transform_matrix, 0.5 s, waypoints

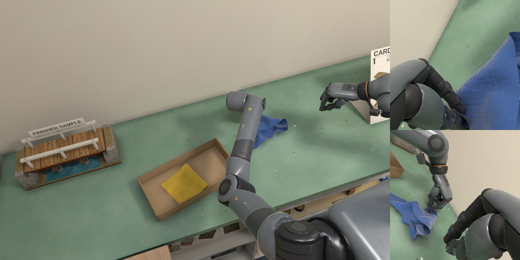R 519 -220 164, 26 21 -94, 72 60 34, 0, tips 15 41 123, 24 49 124, 6 45 63, -14 43 56. L 693 -31 28, 4 -4 -100, -57 82 -6, 0, tips 11 -42 123, 24 -49 124, 6 -45 64, -14 -42 57. Camera -50 464 1027, 60 -19 -77, -38 -92 -7
right matrix: -0.638 0.723 0.265 0.519 0.770 0.601 0.215 -0.220 -0.004 0.341 -0.940 0.164; gripper: 0.000; thumb: 0.015 0.041 0.123; index: 0.024 0.049 0.124; middle: 0.006 0.045 0.063; ring: -0.014 0.043 0.056
left matrix: -0.820 -0.571 0.040 0.693 -0.573 0.819 -0.040 -0.031 -0.010 -0.055 -0.998 0.028; gripper: 0.000; thumb: 0.011 -0.042 0.123; index: 0.024 -0.049 0.124; middle: 0.006 -0.045 0.064; ring: -0.014 -0.042 0.057

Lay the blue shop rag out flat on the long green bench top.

right thumb: 0.017 0.047 0.121; index: 0.023 0.042 0.121; ring: -0.013 0.042 0.056
left matrix: -0.819 -0.573 0.041 0.693 -0.574 0.818 -0.042 -0.031 -0.009 -0.058 -0.998 0.028; gripper: 0.018; thumb: 0.017 -0.023 0.123; index: 0.025 -0.070 0.125; middle: 0.006 -0.044 0.075; ring: -0.013 -0.040 0.067
